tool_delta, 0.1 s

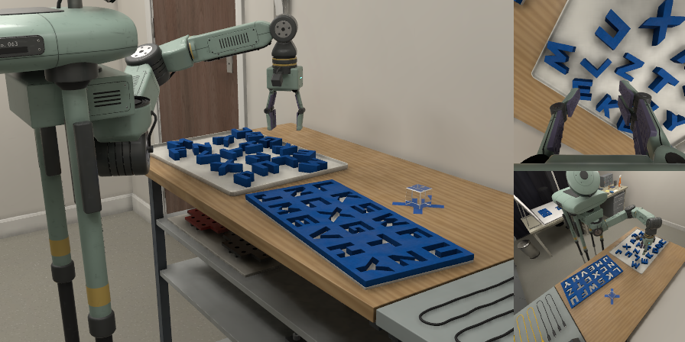R 66 406 1702, 1 100 0, -95 1 31, 62. Base. Camera 517, -1 30 95, 100 2 0

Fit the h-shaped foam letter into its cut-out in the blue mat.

R474545500499500468500 B500500500
